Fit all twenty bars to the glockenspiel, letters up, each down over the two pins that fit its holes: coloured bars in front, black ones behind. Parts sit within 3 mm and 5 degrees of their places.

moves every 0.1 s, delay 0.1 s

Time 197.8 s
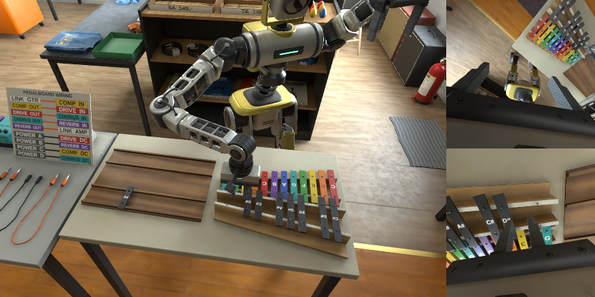C545 R507693386500600499401500514025e450641431 L606585436500600500406500466110e636564492

R447499507
R447500507
R446501507
R446500506
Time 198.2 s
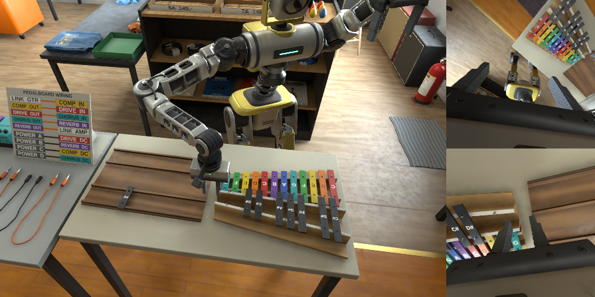C545 R484693389500600499401500514032e436634443 L606585436500600500406500466110e636564492

R447499506500501500500
R447499507
R446500508
R446501508
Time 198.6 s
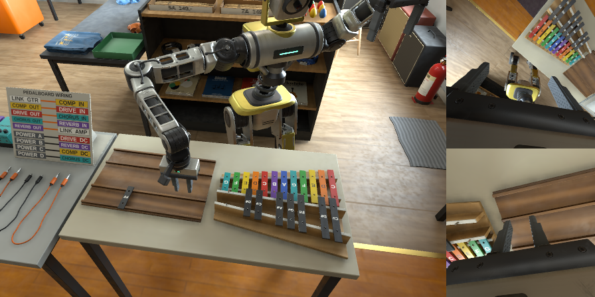C545 R461692392500600499401500515032e429624455 L606585436500600500406500466110e636564492

R446501508
R446500508
R446500507e497492511
R446503506e498497508
